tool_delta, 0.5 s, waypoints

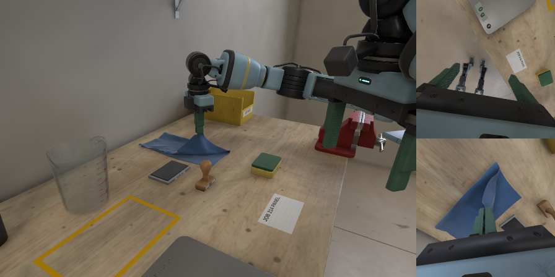R -22 319 810, 3 100 -1, 46 -2 -89, 2. L 213 165 327, 0 100 0, -26 0 97, 110. Camera 403, 1 40 92, 100 -2 0

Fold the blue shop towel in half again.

R492556506502499537499 L500500500
